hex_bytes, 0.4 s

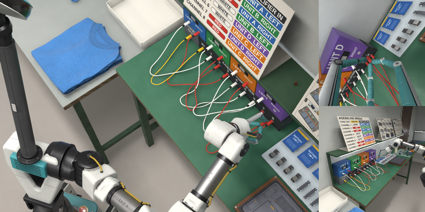R 218 1699 782, 53 73 42, -58 68 -45, 12, tips 0 -25 199, 7 2 197, -6 -2 196. Base. Camera 1829, -8 89 46, 100 9 0

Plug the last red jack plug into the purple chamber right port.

78276F94B80A83782AE86800800800800800800800800800800800800
